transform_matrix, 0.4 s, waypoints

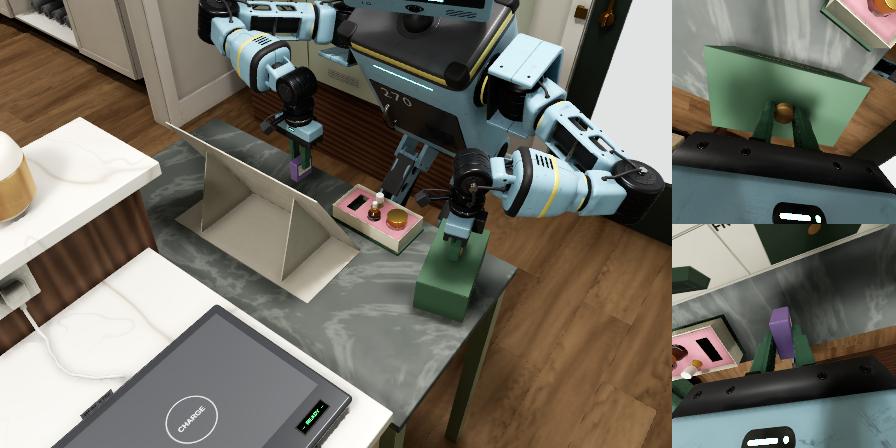R 397 -127 100, 0 0 -100, -3 -100 0, 23. L 407 323 100, 0 0 -100, -95 -30 0, 25. Base. Camera 1226 692 1022, -54 -46 -70, -65 76 0
right matrix: 1.000 -0.026 0.003 0.397 -0.026 -1.000 -0.001 -0.127 0.003 0.000 -1.000 0.100; gripper: 0.023
left matrix: 0.303 -0.953 0.000 0.407 -0.953 -0.303 -0.003 0.323 0.003 0.001 -1.000 0.100; gripper: 0.025
base: 0.000 0.000 0.000

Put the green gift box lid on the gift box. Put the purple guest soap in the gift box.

right matrix: 1.000 0.019 0.003 0.374 0.019 -1.000 0.001 0.022 0.003 -0.001 -1.000 0.109; gripper: 0.010
left matrix: 0.303 -0.953 0.001 0.407 -0.953 -0.303 -0.002 0.323 0.002 0.000 -1.000 0.100; gripper: 0.010
